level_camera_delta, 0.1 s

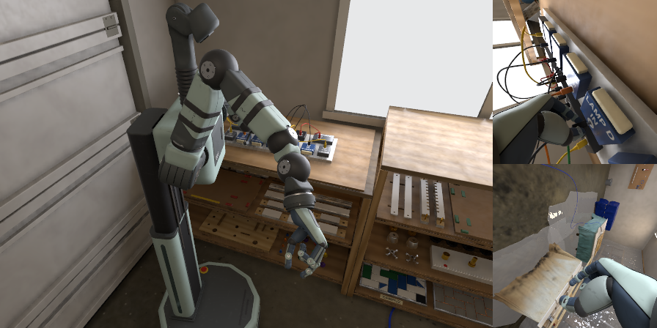R 85 545 399, -50 64 -59, 83 14 -54, 11, tips 12 22 104, 13 56 105, 5 37 62, -8 34 55. L 51 917 1560, -13 66 74, -99 -7 -11, 0, tips 8 -32 104, 13 -49 106, 5 -37 53, -8 -37 47. Base. Camera 996, -2 58 81, 100 3 0

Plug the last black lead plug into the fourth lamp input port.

R500500501500500500501t499500500i500500500m500501500r499500499 L498502500500500501501t509469484i506532482m500500500r500500500 B500500500
